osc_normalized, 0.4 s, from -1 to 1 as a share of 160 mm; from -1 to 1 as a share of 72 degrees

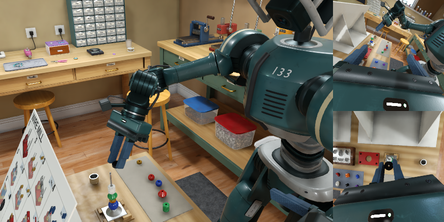R 516 -21 166, 43 24 -87, 48 -88 0, 24. L 337 314 246, 24 -96 -17, -95 -27 17, 110. Base. Camera 597 636 630, -28 -85 -44, -95 31 0

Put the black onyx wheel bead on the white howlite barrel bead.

[0.055, 0.030, -0.006, 0.000, 0.000, 0.000, 0.75, 0.000, 0.000, 0.000, 0.000, 0.000, 0.000, -1.00, 0.000, 0.000, 0.000]
